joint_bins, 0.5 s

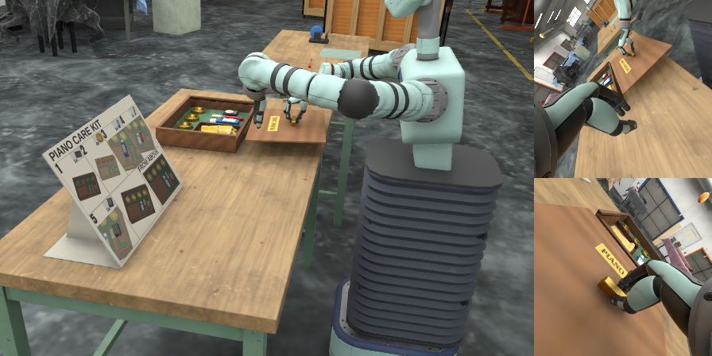R joints 56 55 -49 133 70 -111 107, 454 -137 75, 8 -1 -100, 99 11 8, 9, tips 13 28 104, 17 49 105, 4 50 105. L joints 92 82 -75 94 -71 78 105, 507 254 201, 0 -1 -100, -19 98 -1, 19, tips 13 -24 105, 18 -55 106, 4 -55 106. Torso joints 225. Base. Camera 247 1619 725, 15 -88 -45, -98 -19 4

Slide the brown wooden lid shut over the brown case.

128 126 128 125 119 132 122 0 128 128 128 128 128 128 128 128 128 128 128 128 128 128 128 128 58 128 128 128 128 128 128 128 128 128 128 128 128 128
